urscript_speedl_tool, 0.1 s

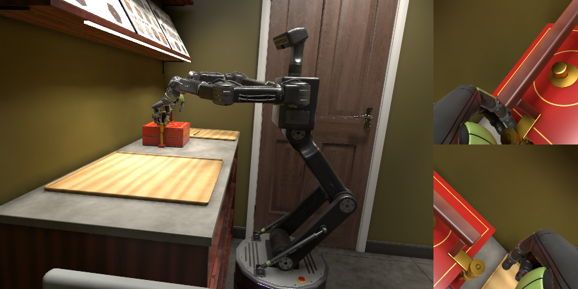R -240 163 1667, 0 100 0, -99 0 -10, 22, tips 15 21 124, 16 73 125, 6 43 74, -10 40 66, -21 39 59. L -270 205 1393, 0 100 0, 91 0 -42, 17, tips 16 -31 124, 24 -62 125, 6 -63 125, -10 -43 56, -22 -42 51. Base. Camera 1196, 1 22 98, 100 -4 0

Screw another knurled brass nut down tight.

speedl(in_tool([0.000, 0.000, 0.000, 0.00, 0.00, 0.00]), a=5) # right
rq_move(195) # right
set_thumb([0.000, 0.000, 0.000]) # right
set_index([0.000, 0.000, 0.000]) # right
set_middle([0.000, 0.000, 0.000]) # right
set_ring([0.000, 0.000, 0.000]) # right
set_little([0.000, 0.000, 0.000]) # right
speedl(in_tool([0.000, 0.000, 0.000, 0.00, 0.00, 0.10]), a=5) # left
rq_move(248) # left
set_thumb([0.000, 0.000, 0.000]) # left
set_index([0.000, 0.000, 0.000]) # left
set_middle([0.000, 0.000, 0.000]) # left
set_ring([0.000, 0.000, 0.000]) # left
set_little([0.000, 0.000, 0.000]) # left
set_base([0.000, 0.000, 0.00])
